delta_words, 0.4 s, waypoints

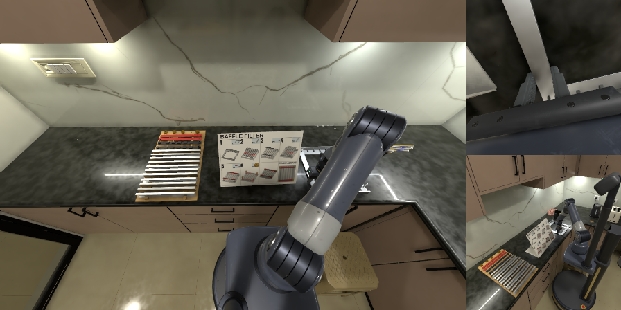R 444 771 423, 0 100 0, 100 0 2, 28. Base. Head 0 52. Camera 787, 0 78 62, 100 0 0

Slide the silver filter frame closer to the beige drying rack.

R left 18 down 1 near 35 tipaway 0 close 27 B500500500 E500500
